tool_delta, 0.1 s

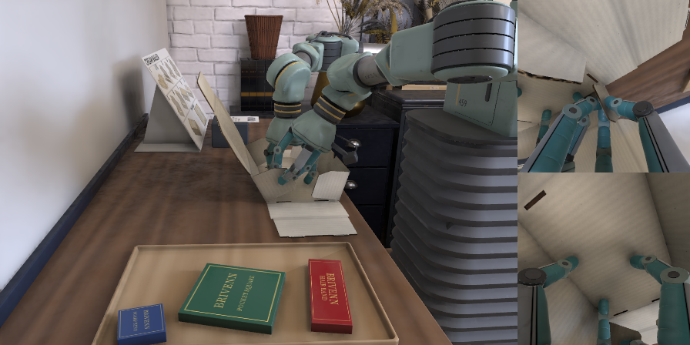R 65 353 941, 0 100 0, 58 0 -82, 87, tips 0 -49 146, 45 25 146, -47 27 146. L 54 308 836, -52 85 3, 0 4 -100, 0, tips 0 10 146, 4 -3 146, -6 -3 146. Base. Camera 370, 0 34 94, 100 -1 0

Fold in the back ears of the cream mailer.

R502498512501501500505t500496501i502502501m500500501 L514500503498516502532t500476485i469518471m529516474 B500500500
